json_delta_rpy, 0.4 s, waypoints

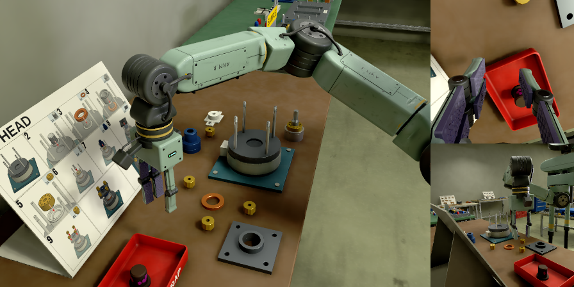R 746 185 130, 1 0 -100, -91 42 0, 39. Base. Camera 451 713 643, 28 -79 -55, -95 -32 -1

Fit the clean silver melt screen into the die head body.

{"arm": {"position": {"x": -4.8, "y": -126.2, "z": 32.8}, "rotation": {"roll": -0.3, "pitch": 0.1, "yaw": -24.7}}, "base": {"forward": -0.1, "left": -0.1, "turn_left": 0.0}}
